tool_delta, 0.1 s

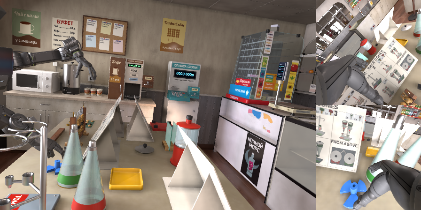R -416 415 874, 5 87 50, 99 0 -11, 81, tips 13 -11 103, 20 89 104, 5 90 105, -8 33 56, -18 33 50. L -407 93 1207, 0 100 0, -99 0 11, 81, tips 13 10 103, 18 -89 104, 3 -90 105, -11 -90 102, -24 -88 86. Base. Camera 508, 2 17 99, 99 -11 0

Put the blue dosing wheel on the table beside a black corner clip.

R500500505500500500500t500500500i500500500m500500500r500500500l500500500 L500500500
